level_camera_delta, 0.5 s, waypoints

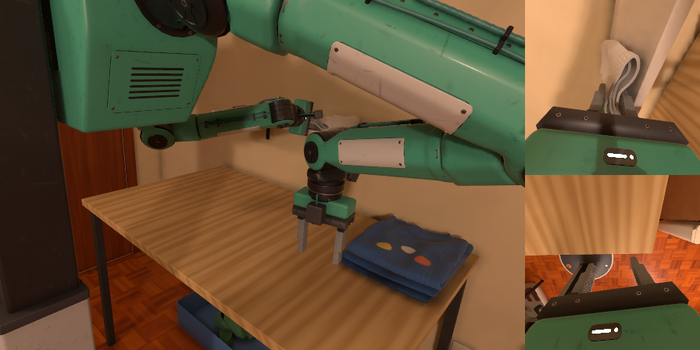R 130 362 620, 1 100 0, 83 -1 -56, 66. L 193 198 1212, 63 22 75, -14 98 -16, 27. Base. Camera 584, 1 32 95, 100 -4 0

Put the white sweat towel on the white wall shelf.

L450494440500500500501 B500500500
